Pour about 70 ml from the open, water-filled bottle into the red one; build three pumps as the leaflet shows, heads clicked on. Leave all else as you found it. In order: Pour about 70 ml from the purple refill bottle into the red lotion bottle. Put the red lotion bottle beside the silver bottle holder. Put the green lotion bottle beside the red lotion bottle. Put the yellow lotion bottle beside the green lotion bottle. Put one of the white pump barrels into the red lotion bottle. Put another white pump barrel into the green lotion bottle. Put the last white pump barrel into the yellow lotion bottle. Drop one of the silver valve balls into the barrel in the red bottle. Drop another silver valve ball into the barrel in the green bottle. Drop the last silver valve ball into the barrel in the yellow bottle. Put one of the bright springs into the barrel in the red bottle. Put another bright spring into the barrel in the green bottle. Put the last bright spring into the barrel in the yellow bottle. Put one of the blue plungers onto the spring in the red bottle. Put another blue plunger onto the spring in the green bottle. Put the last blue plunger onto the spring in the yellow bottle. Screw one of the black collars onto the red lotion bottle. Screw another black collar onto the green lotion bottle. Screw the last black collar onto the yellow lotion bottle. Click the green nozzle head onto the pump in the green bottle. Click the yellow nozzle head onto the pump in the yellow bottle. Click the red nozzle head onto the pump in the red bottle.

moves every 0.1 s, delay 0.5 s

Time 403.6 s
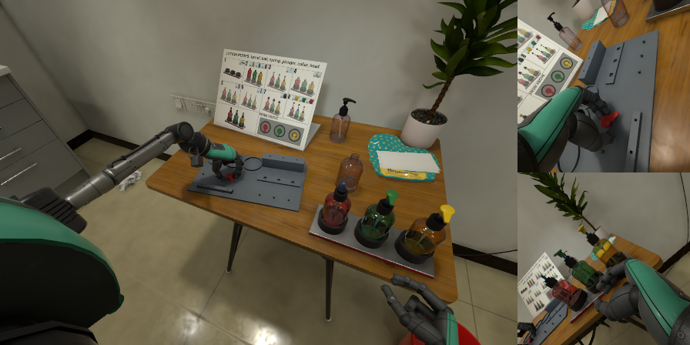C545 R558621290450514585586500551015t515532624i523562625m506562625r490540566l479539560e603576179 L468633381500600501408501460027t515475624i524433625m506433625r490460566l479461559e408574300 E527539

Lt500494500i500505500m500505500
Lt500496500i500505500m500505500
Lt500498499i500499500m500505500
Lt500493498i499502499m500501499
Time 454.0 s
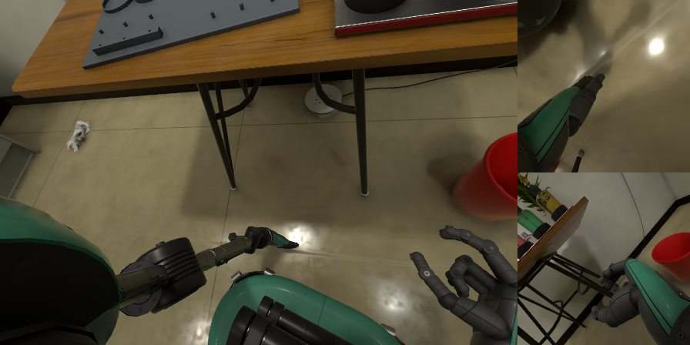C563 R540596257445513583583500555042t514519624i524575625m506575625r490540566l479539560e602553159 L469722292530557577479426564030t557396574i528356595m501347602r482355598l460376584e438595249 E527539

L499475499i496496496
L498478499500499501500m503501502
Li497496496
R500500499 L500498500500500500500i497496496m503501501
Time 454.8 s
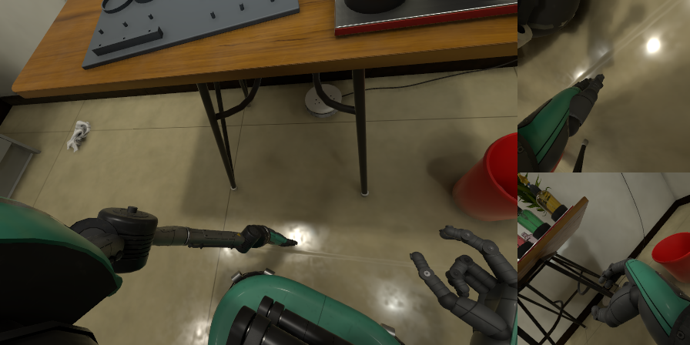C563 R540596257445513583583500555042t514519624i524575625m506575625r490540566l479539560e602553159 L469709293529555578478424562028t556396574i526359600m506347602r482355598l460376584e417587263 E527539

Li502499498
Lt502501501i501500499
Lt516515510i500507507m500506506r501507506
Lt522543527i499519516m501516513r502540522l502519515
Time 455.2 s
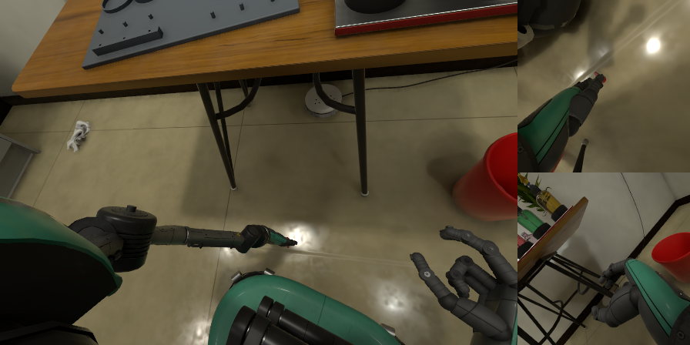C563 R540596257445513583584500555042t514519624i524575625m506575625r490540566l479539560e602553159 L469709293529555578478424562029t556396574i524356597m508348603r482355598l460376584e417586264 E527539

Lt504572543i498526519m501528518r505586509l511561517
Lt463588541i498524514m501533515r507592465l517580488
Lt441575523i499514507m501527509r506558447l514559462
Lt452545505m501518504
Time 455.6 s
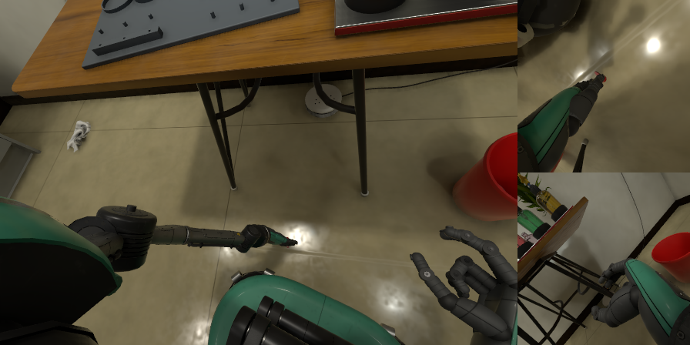C563 R540596257445513583583500555042t514519624i524575625m506575625r490540566l479539560e602553159 L469708293529555578478424562029t556396574i526359600m505346602r482355598l460376584e417586264 E527539

Lt478519498i500502501m500509502l505503484
Lt491507498r500500497l502501494
Lt496503499l501500496 B499500497
Ll500500498 B499499487
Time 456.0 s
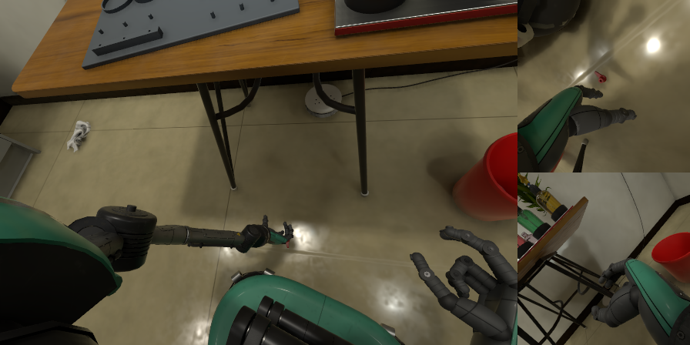C563 R540596257445513583583500555042t514519624i524575625m506575625r490540566l479539560e602553159 L469708293529555578478424562070t565466618i524388622m506375621r487444606l467439599e417586264 E527539

Ll500500498 B498498472
B496497457
B494497445
B494496435
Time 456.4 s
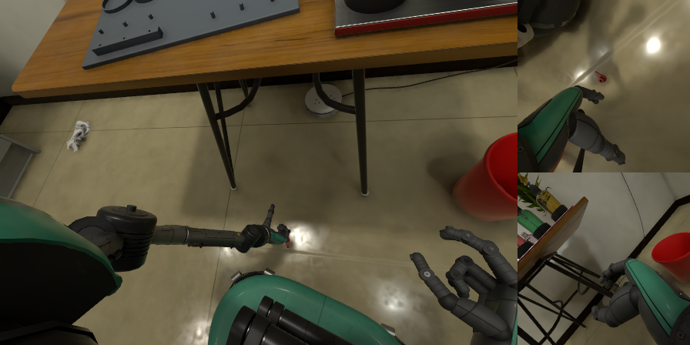C563 R540596257445513583583500555042t514519624i524575625m506575625r490540566l479539560e602553159 L469708293529555578478424562096t517511623i523394624m506394625r490460567l479461562e417586264 E527539

B494496428
B493496424
B493496425
B493495430
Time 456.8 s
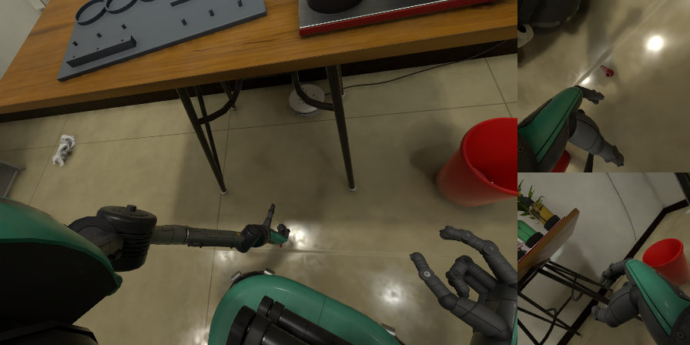C563 R540596257445513583583500555042t514519624i524575625m506575625r490540566l479539560e602552162 L469709293529555578478424562096t515512623i523394624m506394625r490460566l479461560e415586263 E527539

B494496439
B496497450
B497498464
B498499479
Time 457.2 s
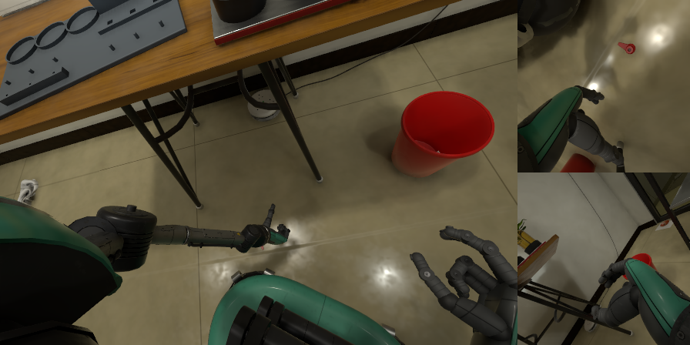C563 R540596257445513583583500555042t514519624i524575625m506575625r490540566l479539560e602552163 L469708293529555578478424562096t515512623i523394624m506394625r490460566l479461559e414586262 E527539

hold
hold
hold
hold
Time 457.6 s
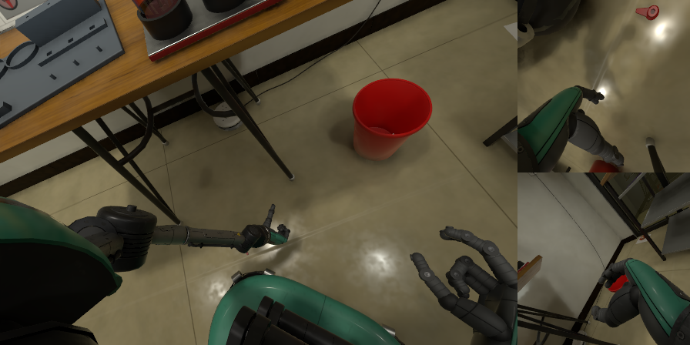C563 R540596257445513583583500555042t514519624i524575625m506575625r490540566l479539560e602553161 L469708293529555578478424561096t515512623i523394624m506394625r490460566l479461559e416586263 E527539

hold
Lt505497501i500498499m500499500
Lt534476501i501491496m500492499r500501505l500500501
Lt557446489i502475486m500480496r499493532l500500514
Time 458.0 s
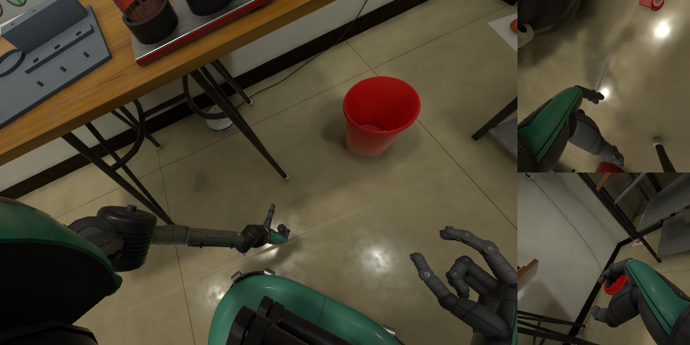C563 R540596257445513583583500555042t514519624i524575625m506575625r490540566l479539560e602553159 L469709293529555578478424562096t515512623i523394624m506394625r490460566l479461559e417586264 E527539

Lt552421468i503466476m499462484r494453553l493477541
Lt514413454i502473477m498465480r494408533l483434536
Lt484435462m498482487r494410500l480420509
Lm499491491l487446489
Lm500495495l497480488
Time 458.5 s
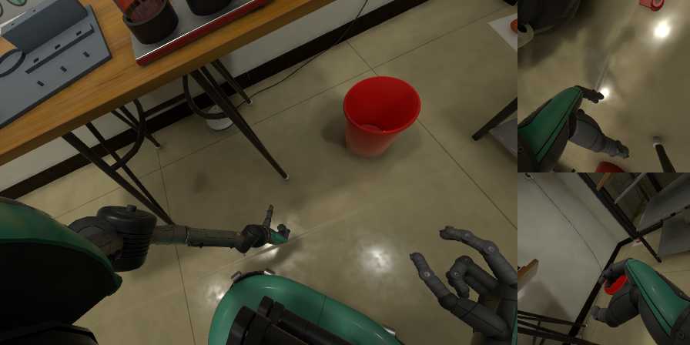C563 R540596257445513583583500555042t514519624i524575625m506575625r490540566l479539560e602553159 L469708293529555578478424562095t537499625i524390622m506388625r490461570l478462561e417586264 E527539

Lt493496499r499492493l501493493
L495499502499497500500
L485498504498491501500r499495496
L476498506496486501500i501497496l500498498
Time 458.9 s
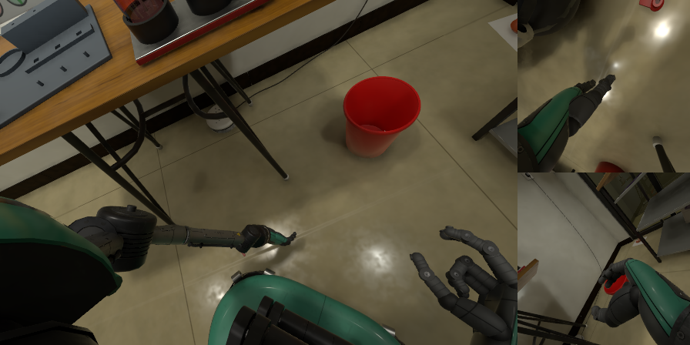C563 R540596257445513583583500555042t514519624i524575625m506575625r490540566l479539560e602553159 L469709293529555578478424562032t566403577i526360602m504352607r483369609l461390597e417586264 E527539

L470498506495483502500t501500500r500499499
L466497507494480502500r500499499
L463496506494478502500r501500500
L461497504493476502500t501500500r500500499l500500499
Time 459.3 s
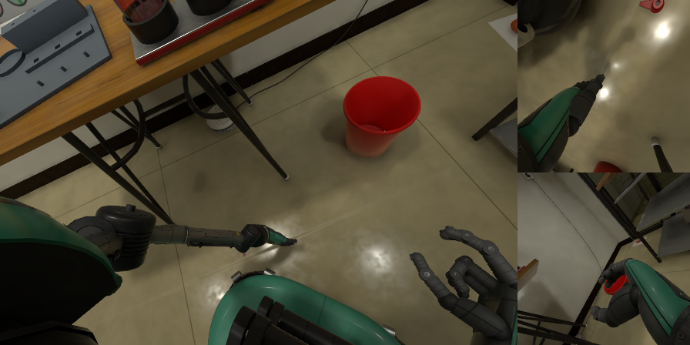C563 R540596257445513583583500555042t514519624i524575625m506575625r490540566l479539560e602553159 L468708293527556578477425562028t556396575i526360601m504347602r482357599l461379587e417586264 E527539

L460498501493475502500t499500500r500501500
L459498499493473502500
L459498496492472503500t497499500
L460499492492472503500t500499500
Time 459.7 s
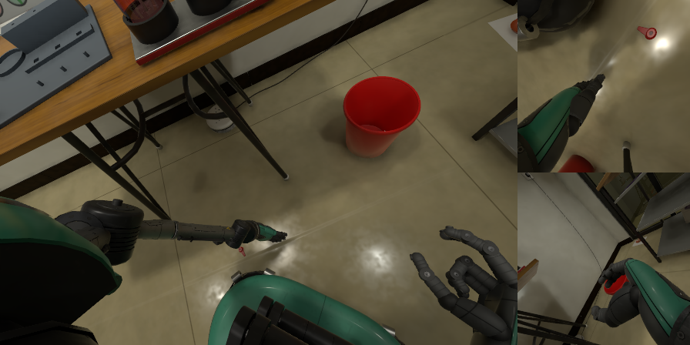C563 R540596257445513583583500555042t514519624i524575625m506575625r490540566l479539560e602553159 L454708296505563578463429560028t557396575i527360601m504347602r482354597l460377585e412583266 E527539

L461500488492472503500t499500500l500500501
L462501483492472503500t501500500
L466502480492472502500
L468503477492472502500
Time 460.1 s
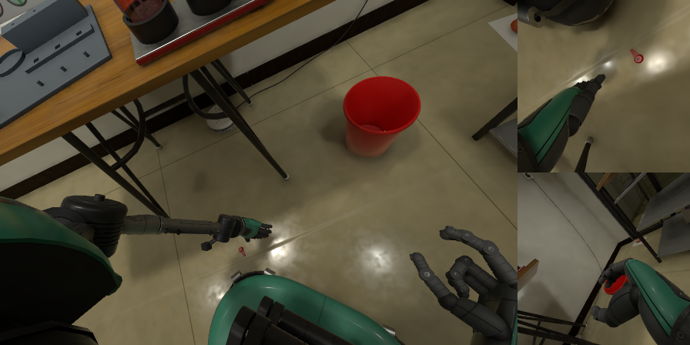C563 R540596257445513583583500555042t514519624i524575625m506575625r490540566l479539560e602553159 L436707296476570567444433550028t557397574i527360601m504347602r482355597l460377585e406579267 E527539

L471504476492473502500i500497496l500500499
L474504474492474503500t501500500
L477504474493475502500t500500499l500500499
L480504475494477502500t501500500
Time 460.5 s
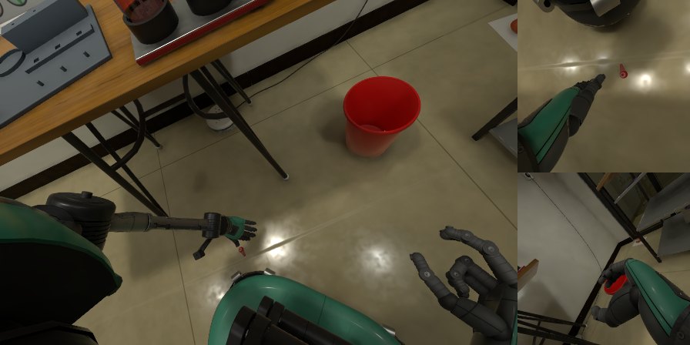C563 R540596257445513583583500555042t514519624i524575625m506575625r490540566l479539560e602553159 L421708290453575546432436535029t557397574i527360601m504347602r482355597l460377585e403576268 E527539

L482504476494479502500t499500500
L486504478494481502500
L488504481495484501500
L492502487497488501500t498499500
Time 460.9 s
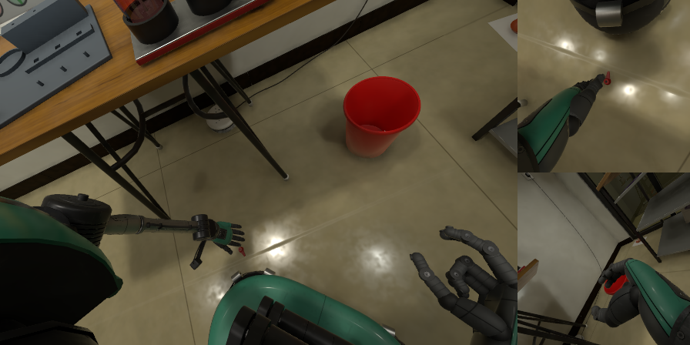C563 R540596257445513583583500555042t514519624i524575625m506575625r490540566l479539560e602553159 L407710278437577512424436511028t557397574i526360601m504347602r482355597l460377585e401575267 E527539

L495500493t498499500
hold
hold
hold
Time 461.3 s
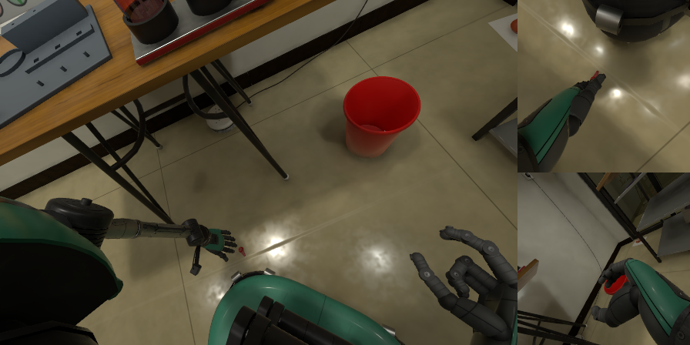C563 R540596257445513583583500555042t514519624i524575625m506575625r490540566l479539560e602553159 L400712267435575486425434494029t558397574i526360601m504347602r482355597l460377585e401576265 E527539

L507506499
L513511498
L514514498
L509512499l500500501
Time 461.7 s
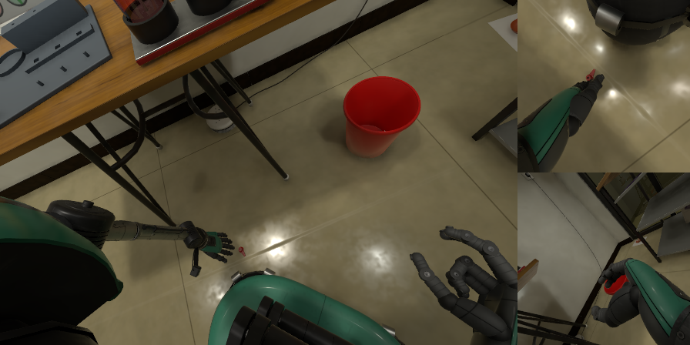C563 R540596257445513583583500555042t514519624i524575625m506575625r490540566l479539560e602553159 L398712264436574480426434490028t555396574i526360601m504347602r482355597l460377585e401577265 E527539

L505510500
L502508500
L500506501
L500505500
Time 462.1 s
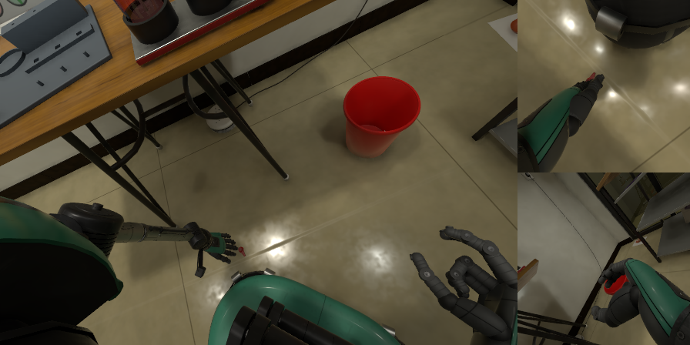C563 R540596257445513583583500555042t514519624i524575625m506575625r490540566l479539560e602553159 L402715263436574480426434490028t555396574i526360601m504347602r482355597l460377585e404579264 E527539

hold
hold
hold
L500502500
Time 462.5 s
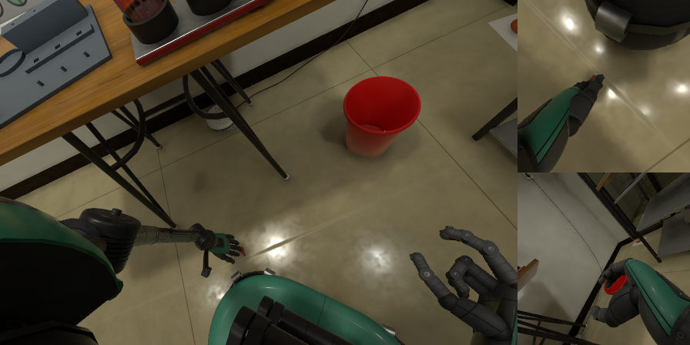C563 R540596257445513583583500555042t514519624i524575625m506575625r490540566l479539560e602553159 L404719263436574480426434490028t555396574i526360601m504347602r482355597l460377585e410584262 E527539

L500503500
hold
hold
Lm499499499
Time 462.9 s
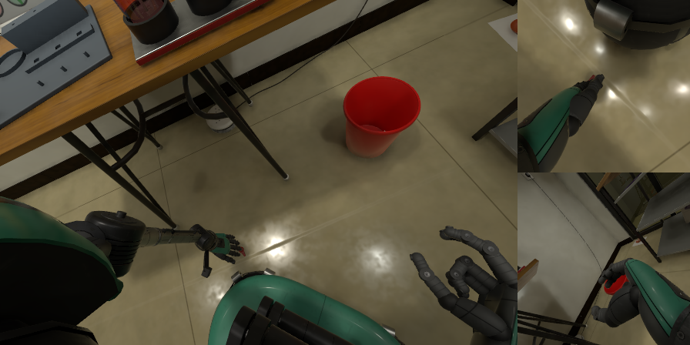C563 R540596257445513583583500555042t514519624i524575625m506575625r490540566l479539560e602553159 L404720263437575480426434490028t555396574i526360601m504347602r482355597l460377586e412585261 E527539

hold
hold
hold
Lm499500499
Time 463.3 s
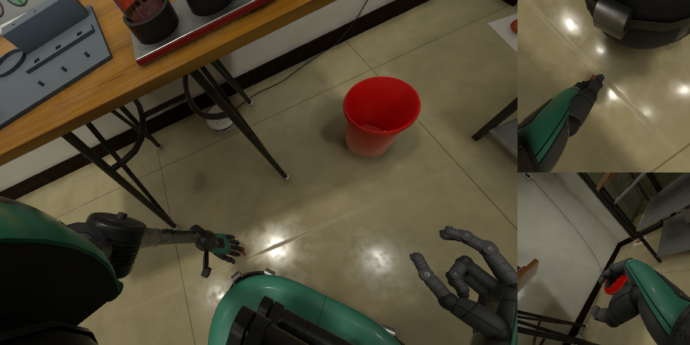C563 R540596257445513583584500555042t514519624i524575625m506575625r490540566l479539560e602553159 L403720263437575480425435490028t555396574i526360601m505347602r482355597l460377586e412585261 E527539

hold
hold
L501501501m499501501
L504501501
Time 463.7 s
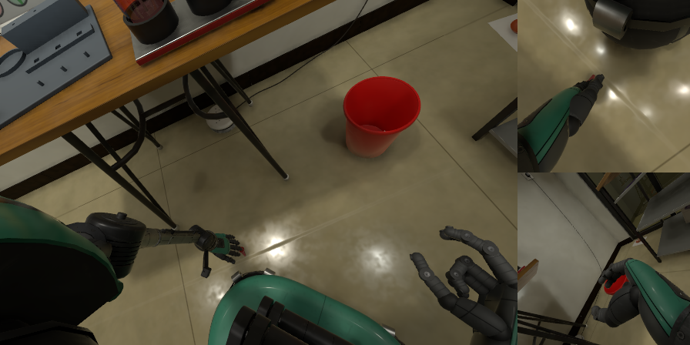C563 R540596257445513583584500555042t514519624i524575625m506575625r490540566l479539560e602553159 L403720263437575480425435489028t555396574i526360601m505347602r482355597l460377586e412585261 E527539

L506501501
L507501501m498501501
L508502501e507502505
L507502501m499500500e508502505
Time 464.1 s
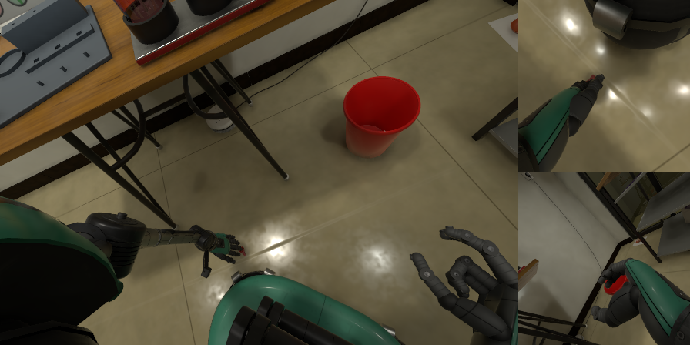C563 R540596257445513583583500555042t514519624i524575625m506575625r490540566l479539560e602553159 L403720263437575480425435490028t555396574i526360601m505347601r482355597l460377586e412585261 E527539

L507502501m501500501
L507502501
L507502501m502500501
L506503500m502500500
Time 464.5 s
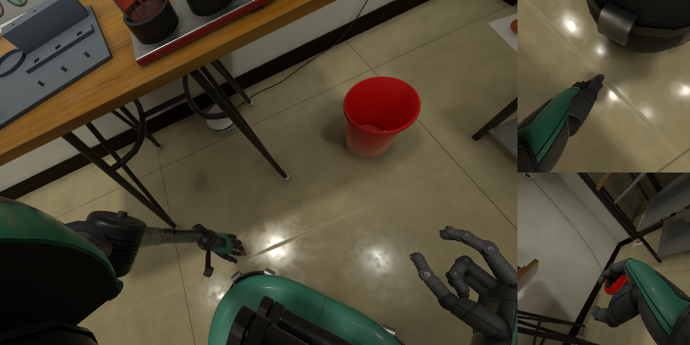C563 R540596257445513583583500555042t514519624i524575625m506575625r490540566l479539560e602553159 L405720264437575480425435490027t555396574i526359601m504348603r482355597l460377586e412585262 E527539

L506503501
L507503501
L506502502
L506502502
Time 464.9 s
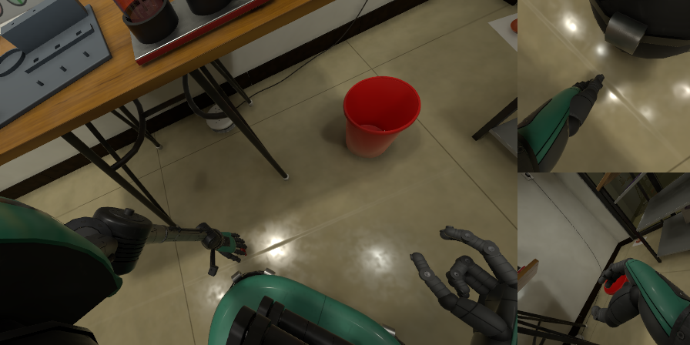C563 R540596257445513583583500555042t514519624i524575625m506575625r490540566l479539560e602553159 L409721264437575480425434489028t555396574i526359601m502347602r482355597l460377586e414586263 E527539

L506500502
L506497501
L503490500
L497481498
